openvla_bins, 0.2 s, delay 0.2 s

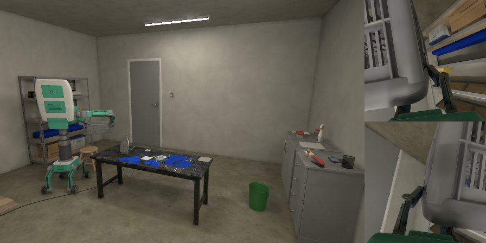R -1266 37 3511, -39 30 87, -90 6 -42, 11. L -1619 63 3346, -39 30 87, -90 7 -42, 11. Base. Camera 1512, 1 -98 -19

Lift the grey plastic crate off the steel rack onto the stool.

128 143 131 128 128 128 0 128 143 131 128 128 128 0 128 128 128
